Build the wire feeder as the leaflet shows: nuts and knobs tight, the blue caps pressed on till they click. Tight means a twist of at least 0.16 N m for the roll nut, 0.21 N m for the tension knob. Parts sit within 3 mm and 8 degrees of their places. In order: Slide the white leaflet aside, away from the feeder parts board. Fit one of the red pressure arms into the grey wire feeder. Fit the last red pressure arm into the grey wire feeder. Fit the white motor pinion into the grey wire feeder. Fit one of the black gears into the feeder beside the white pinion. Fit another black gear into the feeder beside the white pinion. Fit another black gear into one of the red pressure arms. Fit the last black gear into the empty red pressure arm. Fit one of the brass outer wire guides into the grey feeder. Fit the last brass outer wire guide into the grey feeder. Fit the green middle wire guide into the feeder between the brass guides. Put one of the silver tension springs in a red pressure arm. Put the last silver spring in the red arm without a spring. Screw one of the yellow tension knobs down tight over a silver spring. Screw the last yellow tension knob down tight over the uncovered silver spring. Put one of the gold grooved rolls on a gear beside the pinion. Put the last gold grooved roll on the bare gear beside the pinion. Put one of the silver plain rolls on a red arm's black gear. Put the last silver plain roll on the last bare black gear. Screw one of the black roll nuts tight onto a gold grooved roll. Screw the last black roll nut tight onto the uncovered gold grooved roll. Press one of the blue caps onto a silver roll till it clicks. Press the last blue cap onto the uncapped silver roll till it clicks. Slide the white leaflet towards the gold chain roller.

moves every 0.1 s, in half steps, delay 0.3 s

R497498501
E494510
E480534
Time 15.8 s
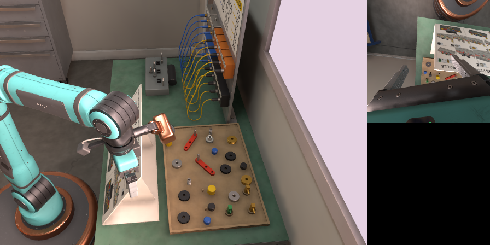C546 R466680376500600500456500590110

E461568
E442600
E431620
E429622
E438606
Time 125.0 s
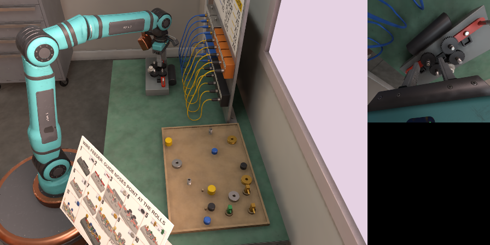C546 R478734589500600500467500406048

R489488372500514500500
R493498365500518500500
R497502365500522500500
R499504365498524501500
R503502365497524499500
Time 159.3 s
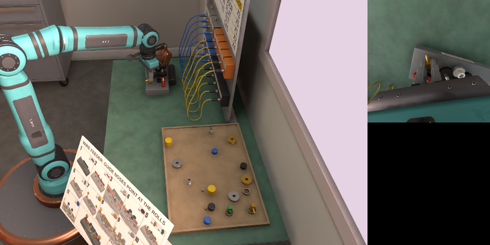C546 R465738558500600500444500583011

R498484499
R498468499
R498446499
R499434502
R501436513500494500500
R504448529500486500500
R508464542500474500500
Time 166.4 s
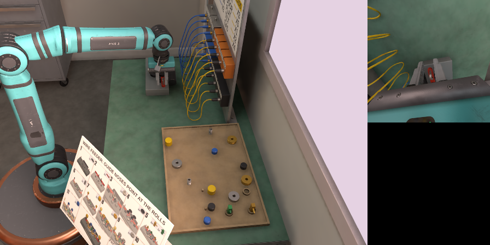C546 R481728535500600501401500489024

R543502368
R545502368
R549502371
R553504371498502500500
R554504373
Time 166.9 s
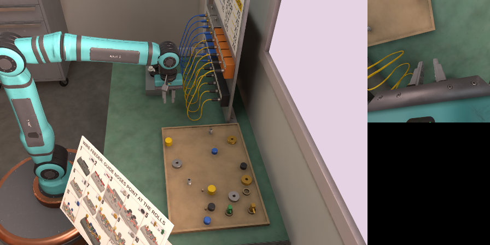C546 R490729506500600501401500489024

R558504374
R559504375
R563502376
R565502378
R567502380
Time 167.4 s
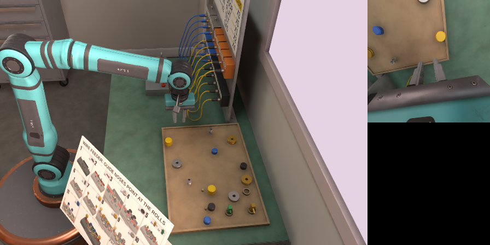C546 R502730478499600501401500490024

R571504381
R572504383
R576504383
R576502387
R578502387
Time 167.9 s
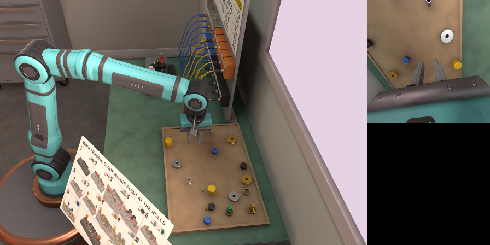C546 R517731451499600501401500490024

R580502390
R584504392
R585504394
R587502396
R587502396
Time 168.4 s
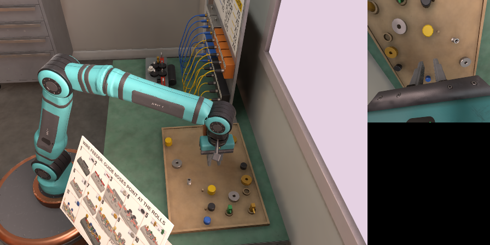C546 R534732426499600501401500490024

R589504399
R584510406
R577518419
R559524440
R536530461
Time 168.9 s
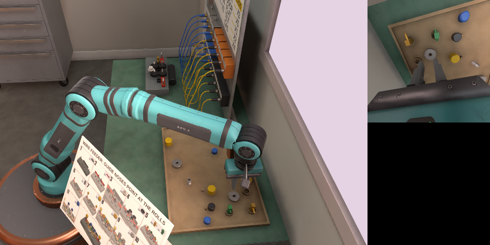C546 R554733403499600501401500490024

R518526482
hold
hold
hold
hold
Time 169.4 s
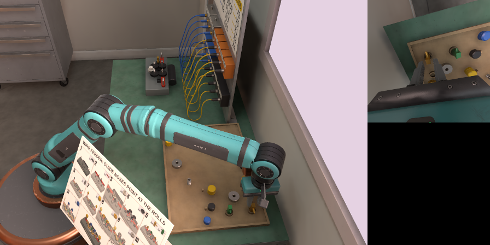C546 R564739393500600501401500490024

hold
hold
R496496504
hold
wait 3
R500512502
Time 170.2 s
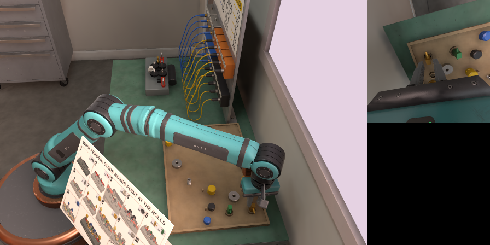C546 R564739393500600500401500490024

R500526504
R500534504
R498528502
hold
R498504500
hold
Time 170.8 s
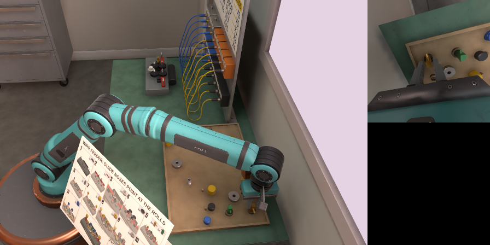C546 R565744393500600500401500490024

R498498502500500500476
hold
hold
hold
hold
hold
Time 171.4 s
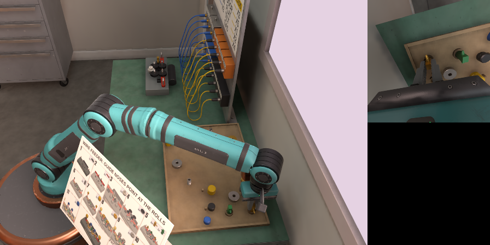C546 R565746393499600500401500490012

R498482500
R496466504
R484448520500502498500
R469442543500508500500
R449446571498518500500
R434460591500530500500
R428476594500538500500
